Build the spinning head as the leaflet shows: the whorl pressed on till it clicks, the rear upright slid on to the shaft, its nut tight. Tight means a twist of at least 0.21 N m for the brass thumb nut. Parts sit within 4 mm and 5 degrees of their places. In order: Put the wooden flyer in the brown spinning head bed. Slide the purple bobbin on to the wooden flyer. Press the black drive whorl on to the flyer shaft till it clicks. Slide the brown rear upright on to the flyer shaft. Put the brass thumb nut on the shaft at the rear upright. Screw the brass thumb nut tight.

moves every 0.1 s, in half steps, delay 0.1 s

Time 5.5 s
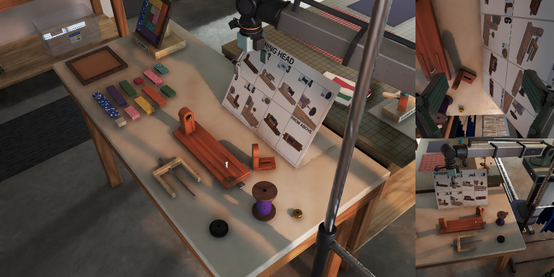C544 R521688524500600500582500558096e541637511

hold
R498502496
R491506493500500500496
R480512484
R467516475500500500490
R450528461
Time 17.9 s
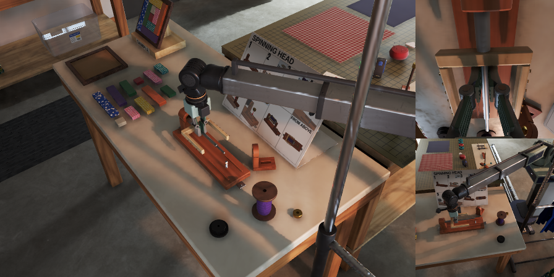C544 R477729498501600500581499559008e500673489

R507498491
hold
hold
hold
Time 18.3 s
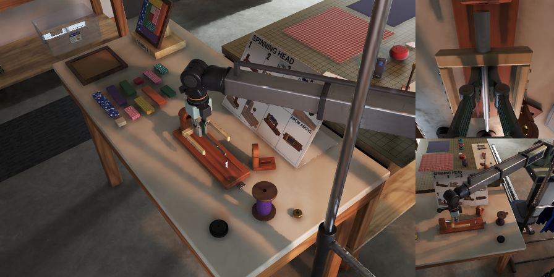C544 R478729497500600501581499559008e501673487

hold
R500496500498500500500
R500492502
R501488506498502500500
R501488508
R499490508
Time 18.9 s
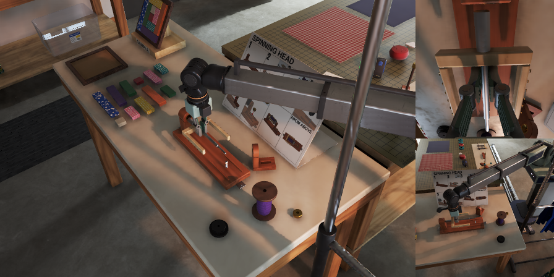C544 R478728497500600500581500559008e501672488

R495494509
R493498511
R491500511
R491500511
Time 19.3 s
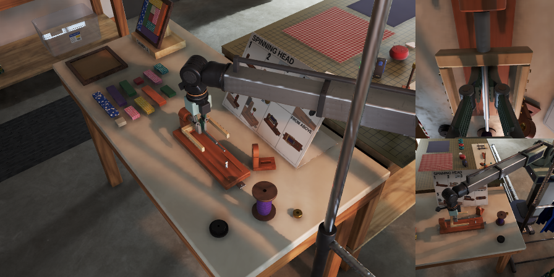C544 R478727498500600500581500558008e501671489

R489498511
R487498513
R500500500500500500500
R503498494500498500500
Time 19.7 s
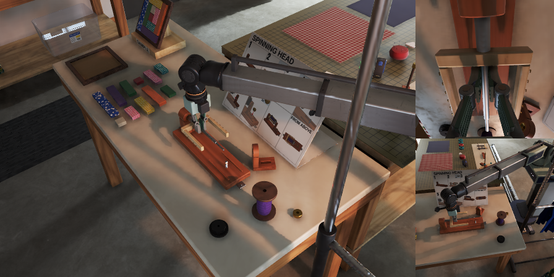C544 R477727500501600499582500558008e499671491

hold
hold
hold
hold
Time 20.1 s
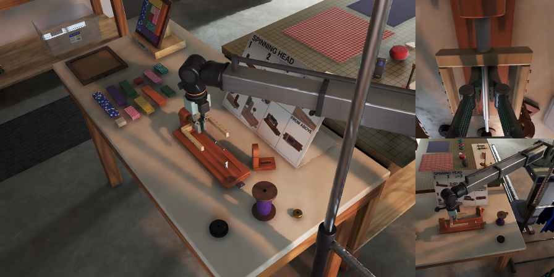C544 R477727499501600499581500558008e500671490

R503498492
R507500487
hold
R505500493
hold
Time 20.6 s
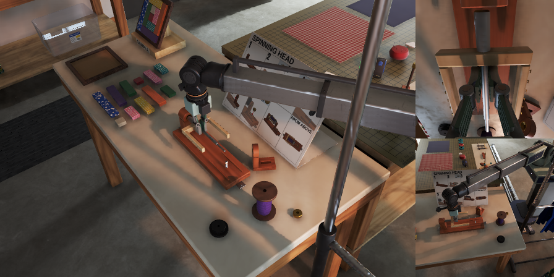C544 R478727497501600499581500559008e501671489

hold
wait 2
R498498502502500502500
R497498506502500504500
R495498509
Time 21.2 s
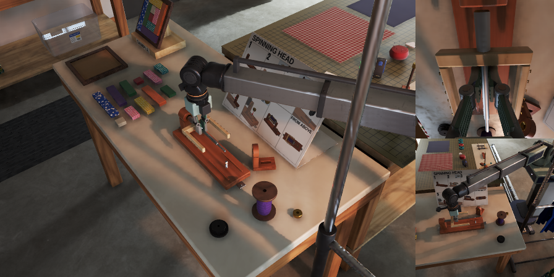C544 R478727497500600500581500558008e501671488

R493498511
R491498513
R489498513
R487498515
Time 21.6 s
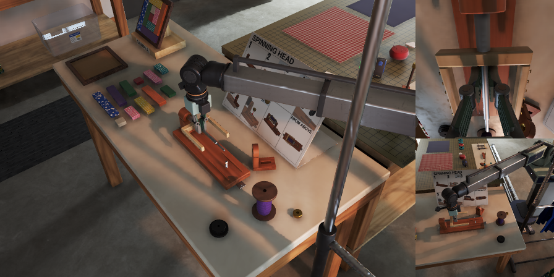C544 R478727499500600500581500558008e501671489

R500498500
hold
hold
hold
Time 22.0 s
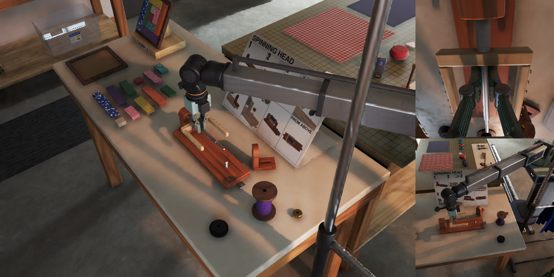C544 R477727499499600500581501558008e501671490

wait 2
R503496492
R507498487
R509498487
hold
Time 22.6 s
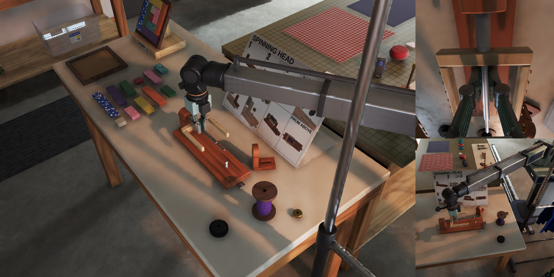C544 R478726498499600500581501558008e501670489

hold
hold
hold
R498500504500500502500
R495500509500498504500
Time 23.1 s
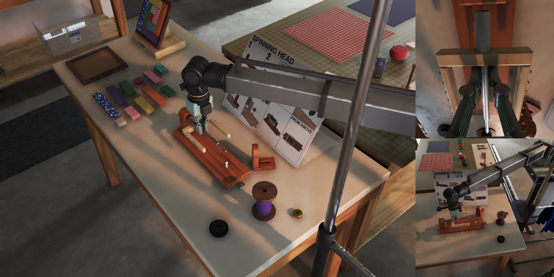C544 R479727497499600500581501558008e502671488

R493500513
R491500513500500504500
R491500513
R491498511500500502500
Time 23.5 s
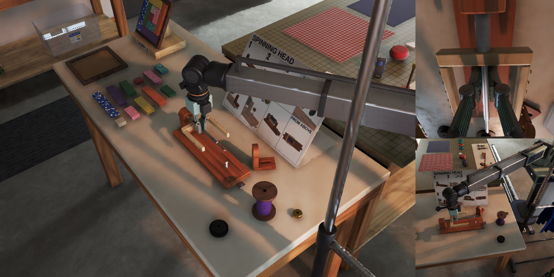C544 R478727499497600500581502559008e502671489

R489498513
R500500500500500500500
R502498496
R507498489500500500500
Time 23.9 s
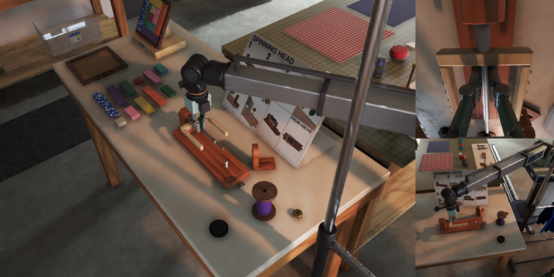C544 R477727500497600500581503559008e501671491

hold
hold
hold
R503496494
R507498489
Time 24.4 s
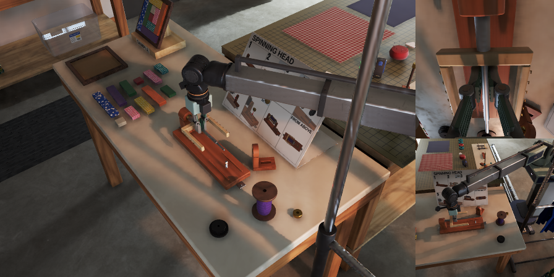C544 R477727499497600500581503558008e502671490

R507498489502498502500
hold
hold
hold
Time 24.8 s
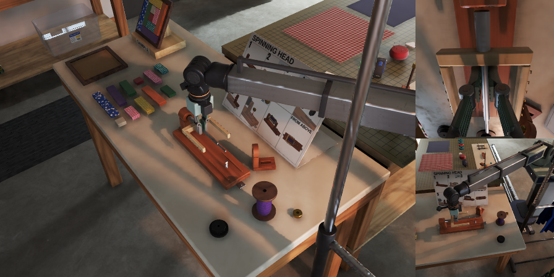C544 R478727498496600501581503559008e503671488

hold
R500500504498502500500
R499502508498502502500
R495502511
R493502511
R491500511
